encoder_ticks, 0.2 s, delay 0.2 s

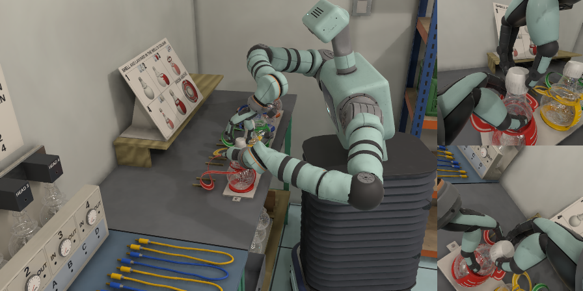R joints 126 6 -75 78 111 -119 143, 454 194 976, 1 0 -100, 100 -10 1, 28, tips 13 18 104, 20 59 105, 6 59 105. L joints 25 81 -11 122 129 -45 30, 455 198 918, -22 -74 -64, -93 35 -9, 42, tips 14 -12 104, 20 -62 105, 5 -71 104. Torso joints 148. Base. Camera 486 1394 1596, 3 -88 -47, -100 -1 -5
3483,2120,1195,2940,3312,693,3676,28,13,18,104,20,59,105,6,59,105,2330,2975,1926,3433,3512,1541,2391,42,14,-12,104,20,-62,105,5,-71,104,148,0,0,2048

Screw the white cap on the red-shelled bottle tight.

3477,2121,1196,2946,3302,699,3667,29,13,17,104,20,60,105,6,60,105,2329,2973,1926,3433,3509,1543,2390,28,14,-31,100,19,-52,103,5,-63,103,148,0,0,2048
